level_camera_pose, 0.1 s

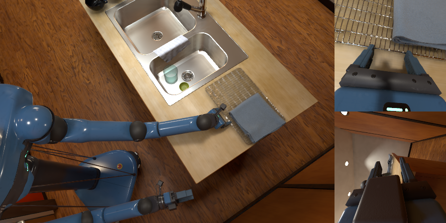R 23 1086 -48, 97 -2 23, 10 95 -31, 50. L 220 1117 350, 57 75 35, 53 0 -85, 80. Camera 2061, -8 94 33, 100 8 0
R506771238597498523510595469050 L555779337557575535553500415080

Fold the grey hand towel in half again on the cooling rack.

R506772238 L556779338557575535553500415080
